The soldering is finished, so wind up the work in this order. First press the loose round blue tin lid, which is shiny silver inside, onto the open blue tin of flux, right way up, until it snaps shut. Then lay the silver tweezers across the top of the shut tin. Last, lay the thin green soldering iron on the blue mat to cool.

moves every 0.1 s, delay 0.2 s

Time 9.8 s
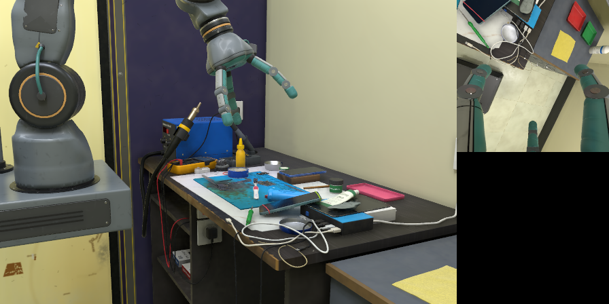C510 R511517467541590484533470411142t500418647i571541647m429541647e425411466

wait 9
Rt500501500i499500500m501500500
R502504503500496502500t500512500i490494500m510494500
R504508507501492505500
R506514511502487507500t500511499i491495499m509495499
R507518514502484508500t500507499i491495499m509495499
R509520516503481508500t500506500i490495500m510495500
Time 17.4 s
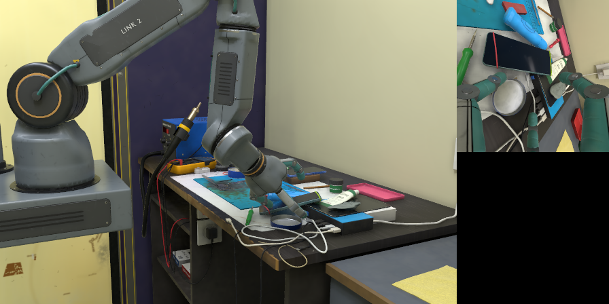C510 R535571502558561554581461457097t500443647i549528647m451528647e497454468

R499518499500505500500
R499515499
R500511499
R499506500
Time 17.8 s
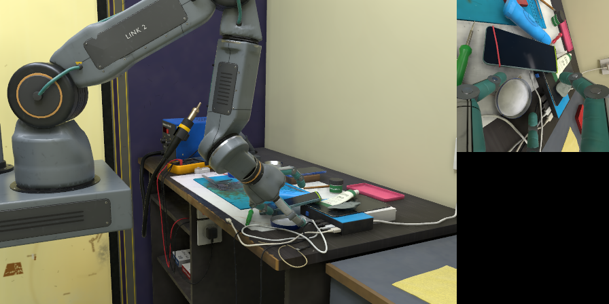C510 R535577501561562550579461453097t500443647i549528647m451528647e501460470

R500503499t500504500i495497500m505497500
R500504499t500510500i490494500m510494500
R500504498i490494500m510494500
Rt500504500i496498500m504497500
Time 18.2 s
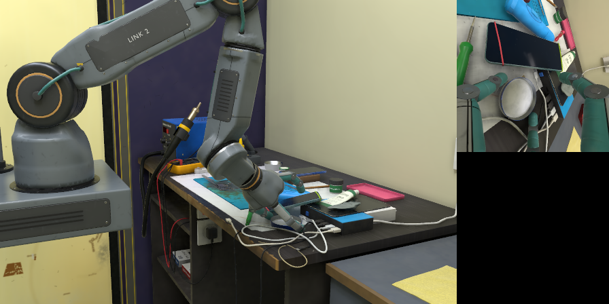C510 R535579501561561550579462452092t500446646i547527647m453527647e502462470

R500502498t500500501m500498500
Rt500503500i496498499m505495499
Rt500507499i491495498m510492498
Rt500509499i489494498m513490498
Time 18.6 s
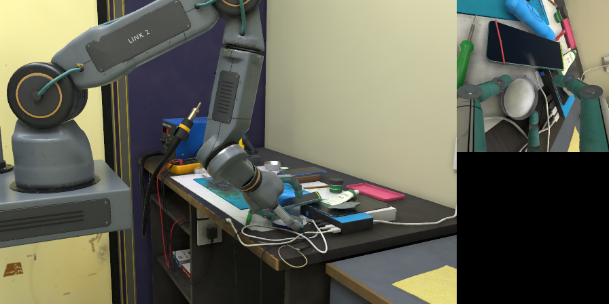C510 R535579501561561551579462452081t500452647i540523647m457527647e502462470

hold
Rt500510499i494497499m512488498
Ri497498500m510488499
R500498500t500509499i500499500m508488499
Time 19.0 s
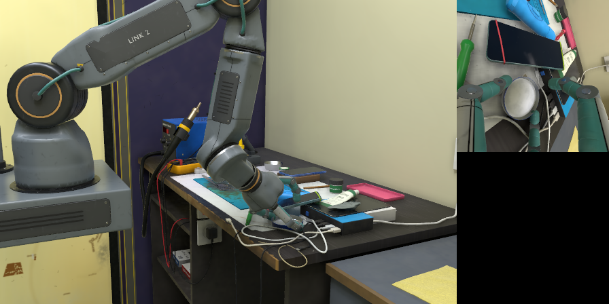C510 R535579501561561551579462452071t500453646i530518645m460528646e502462470

R500494500498499499500t500508499i502501501m507488499
R498487500498496500500m507488499
R496480501497493501500t500507500m506488499
R493477502496489503500i501501500
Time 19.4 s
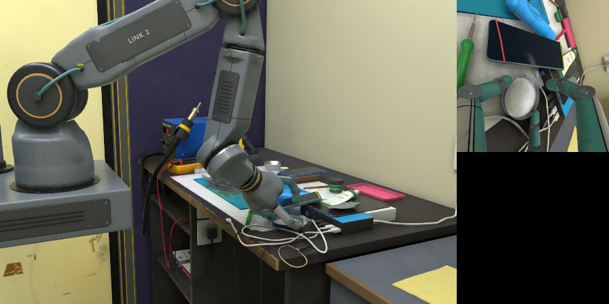C510 R535578501561562550579461453070t500453646i529517645m459527647e501460469

R492477504494485504500i501501500m507489499
R490482507491484505500m507490499
R490487510488484506500
R489491513486484506500
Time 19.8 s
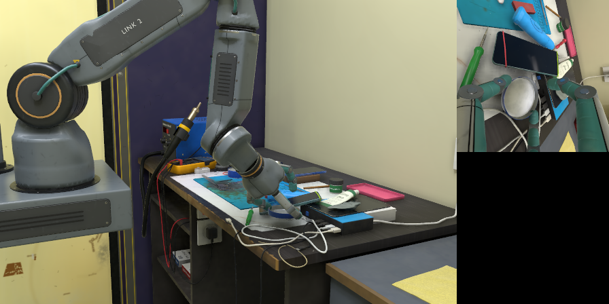C510 R532570503549568555587462469072t500452647i531518645m458526647e494449468

R489493514485485506500i501500500
R488494514485485506500
R489494515485485506500m506490499
R489495515485485506500
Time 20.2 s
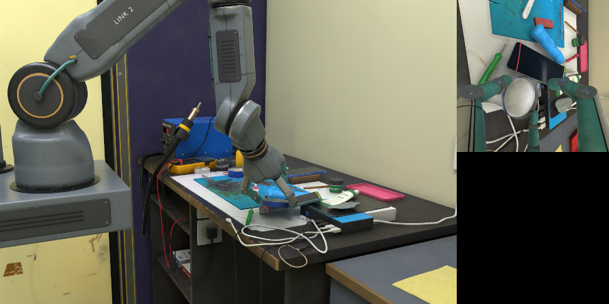C510 R528568507535579551593464490073t500452647i531518645m458526647e487442474

R489495515485486506500
R489495515485486505500
R489495515486486505500
R489495516486486505500
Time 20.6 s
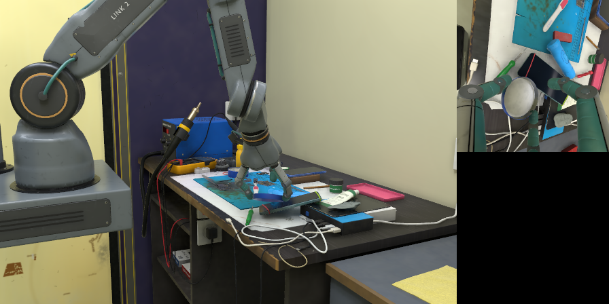C510 R523567512519590539595473516073t500452647i532518645m458526647e481438481

R489495515486486506500
R489496515485486506500
R489496513485486506500
R490497511486487505500
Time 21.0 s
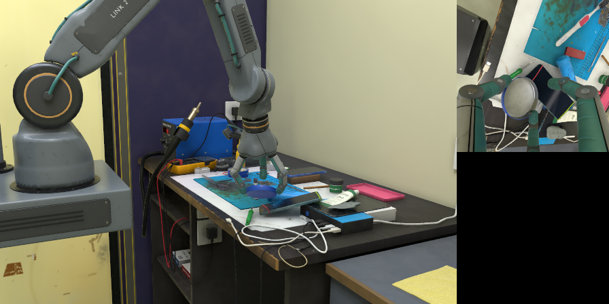C510 R519565518508596525592483537073t500452647i532518645m458526647e478436488

R492497509488489504500
R495498505
hold
R499499500
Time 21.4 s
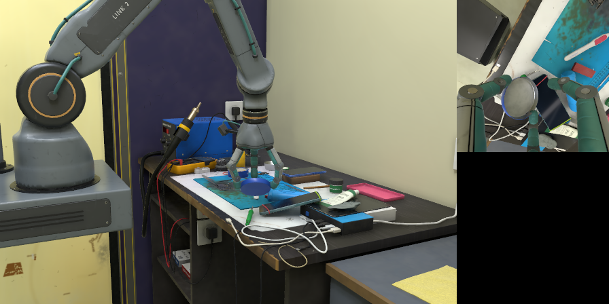C510 R516565521501599512586493550073t500452647i532518645m458526647e476437495

hold
hold
R497502505495498500500
R493505512490496499500
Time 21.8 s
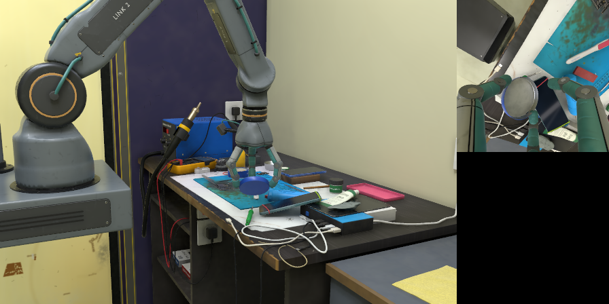C510 R515565522500599511586495551073t500452647i532518645m458526647e476437495

R490508520485494498500
R489510523482494498500
R489511525480493498500
R488512526479493497500
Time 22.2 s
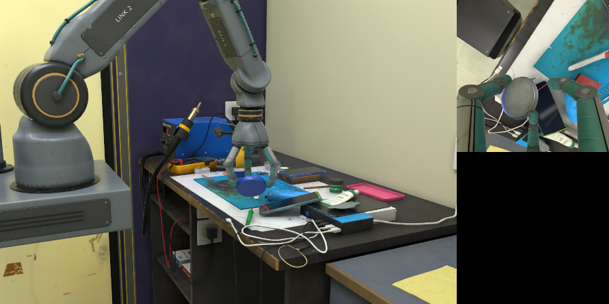C510 R512568528501600492582503557073t500452647i532518645m458526647e474440504

R488512526480493497500
R488513526480493497500
R490513523482494497500
R491514521485495498500
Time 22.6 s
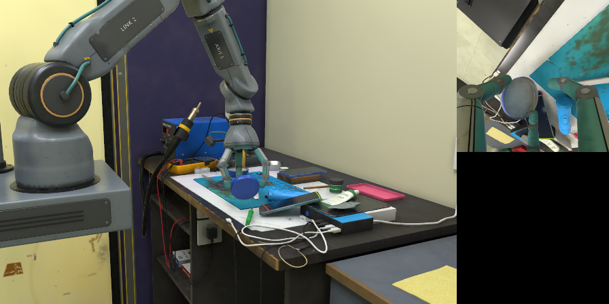C510 R509572536505595471578514561073t500452647i532518645m458526647e471449520

R494513518490497498500
R495511517
R496507516500500500500
R496504516503500501500
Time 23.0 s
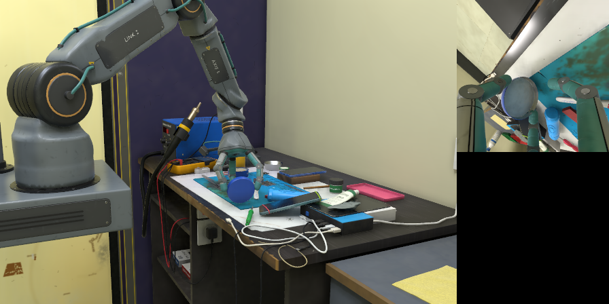C510 R506577544509590457575522562073t500452647i532518645m458526647e469459531

R496502517505500501500
R496503518506500501500
R496503519508500502500t500507499m510492499
R496503518510500502500
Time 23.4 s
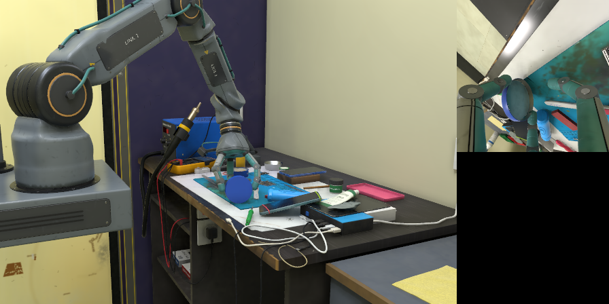C510 R505578549509592461575520563074t500452647i532518645m456525647e468461533

R496502517513500503500
R496502515516500504500
R497502513519500504500
R497502510521500505500
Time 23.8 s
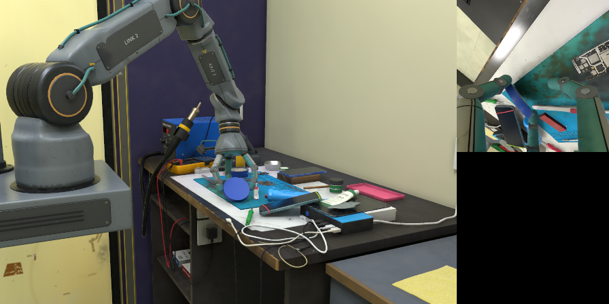C510 R503579556505596474575513565073t500452647i532518645m458525647e468459532

R498501508522500505500
R499501505523500505500
R499500502523500505500
R500499499523500505500
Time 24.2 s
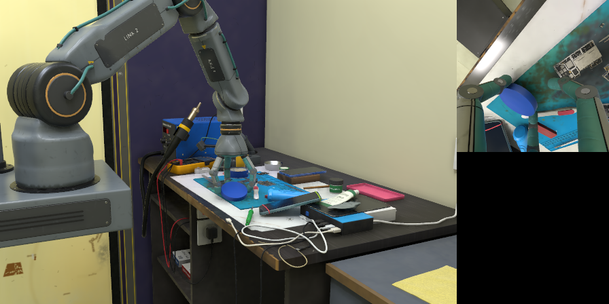C510 R502580561499600503574499567072t500453647i532518645m458525647e471455526

R501497498522500504500
R501497497522500504500
R501497497522500504500
R501497497522500505500
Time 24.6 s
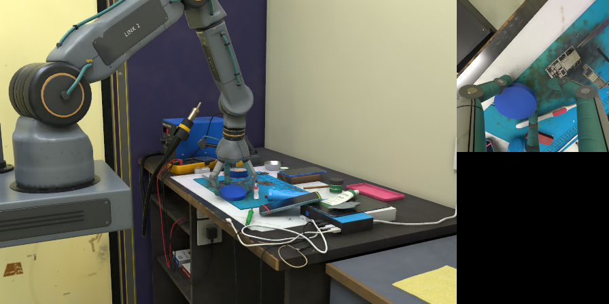C510 R502580561493595529575486565072t500453647i532518645m459525647e475452518

R501497498523500505500
R502498499523500504500
R502498499523500504500
R502498499523500504500
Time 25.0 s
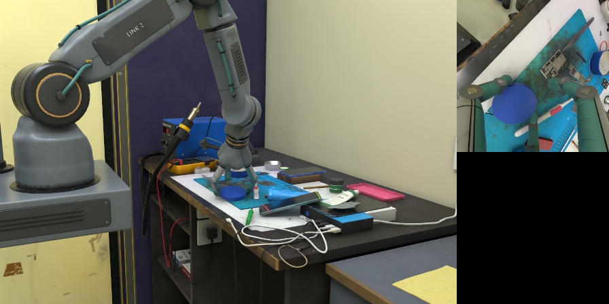C510 R502579561488584553576473559071t500453647i532518645m459524647e483454511

R501497499522500504500t500507499m505493499
R500497500520500504500
R499494505516500503500
R498490511512500502500
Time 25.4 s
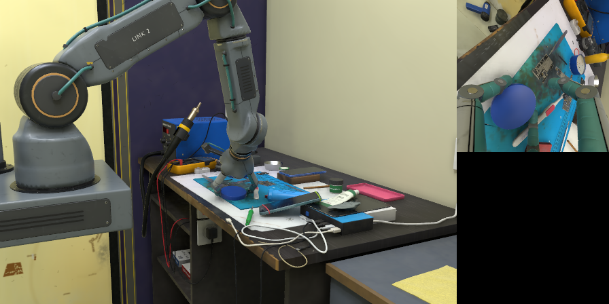C510 R502578562485569571578464552071t500453646i532518645m459524646e491460506

R497485521507499501500
R499481529
R505481538501496500500
R512484543499493500500
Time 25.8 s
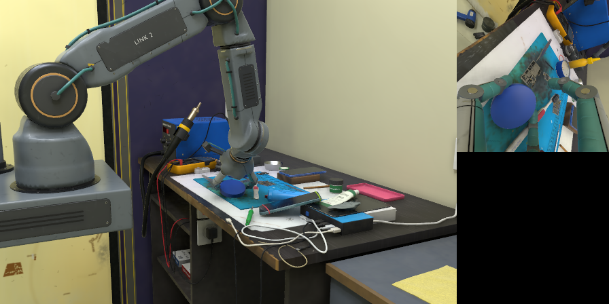C510 R501574569483561578578460548071t500454646i532518645m459524646e490461507

R520489548498490499500
R525492550497489499500
R527493551497489499500
R527493549497489499500
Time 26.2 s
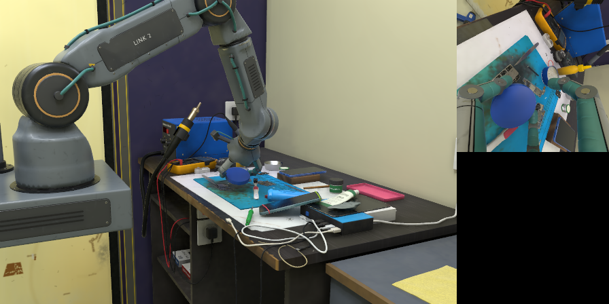C510 R507569585475562574572461557071t500454646i532518645m459524646e488464514

R524494544498490499500
R520495536498492499500
R512497522
R505497510
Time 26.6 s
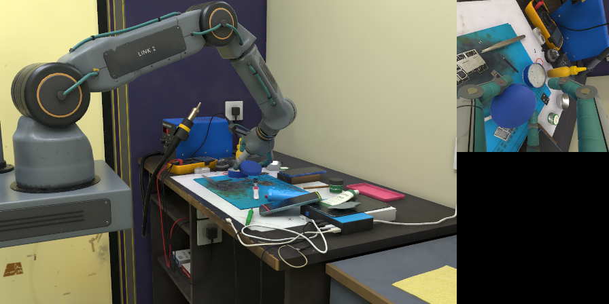C510 R516568601466565568564463568071t500454646i532518645m459524646e489476522

R501498502501500499500
hold
hold
R494500507
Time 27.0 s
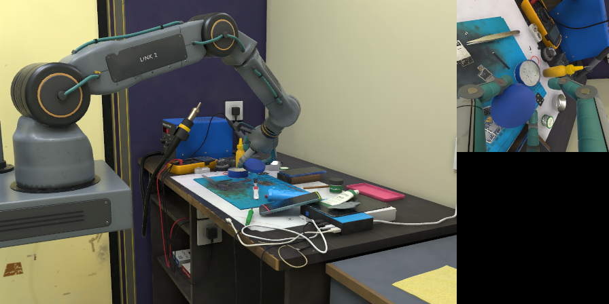C510 R517567604466566567562462569071t500454646i532518645m459524646e489479523

R488502516
R482505525499500499500
R480505529m506494499
R480506528499500499500
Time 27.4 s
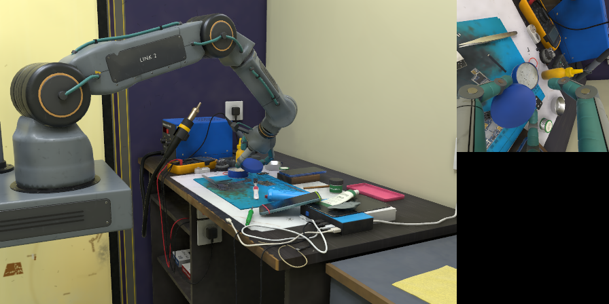C510 R513569610466566567562462569071t500454646i532518645m459524646e487480526

R482506526
R485506520499500500500
R490505515
R493504511
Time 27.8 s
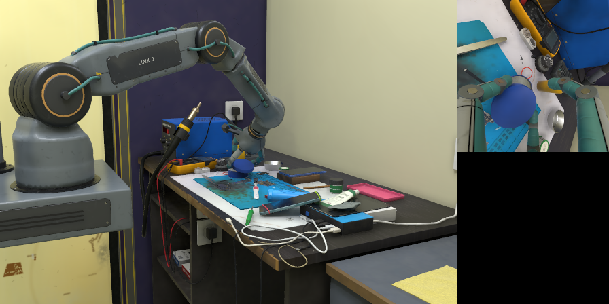C510 R507571619466567566562463569071t500454646i532518645m460525646e483483532

R495502509499500499500
R496501507497501498500
R496501506496501497500
R497502505493500496500
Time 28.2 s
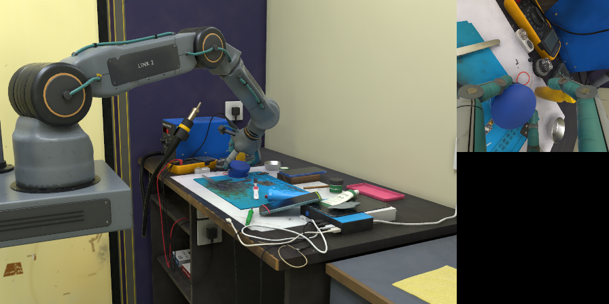C510 R506573622467569565562464570071t500454646i532518645m460525646e482486534

R497503504490500494500
R497504504488500493500
R497504504487500493500
R498505503487500494500
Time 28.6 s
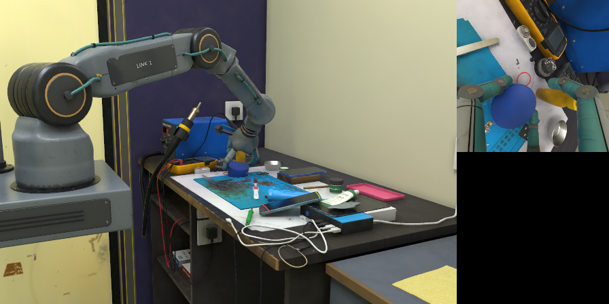C510 R504575624472579555559469574071t500454646i532518645m460525646e478486537

R498505503488500494500
R498505502491500495500
R498503502
R499502500498500498500
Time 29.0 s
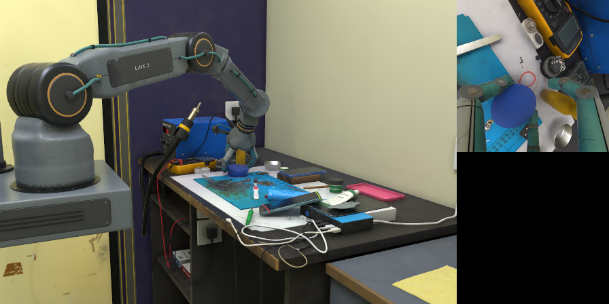C510 R504577625477586545558475578071t500454646i532518645m460525646e475489541

Rt500505500m504495500
R500500499499500500500t500502500m501498500
Rt500499500i501501501m499500500
Rt500497500i503502501m497501500
